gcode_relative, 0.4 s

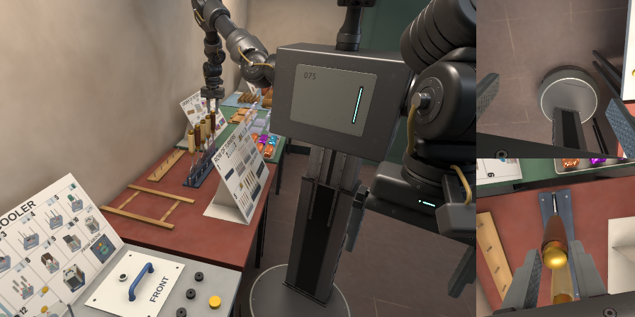R -175 -656 271, -1 -1 -100, -40 92 0, 31. L 581 252 465, 0 0 -100, 0 -100 0, 110. Camera 917 219 747, -74 -48 -47, -56 83 3

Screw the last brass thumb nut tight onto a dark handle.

T1 G91 G1 X0.4 Y0.1 Z0.0 A-0.1 B-0.1 C2.8 S0.0
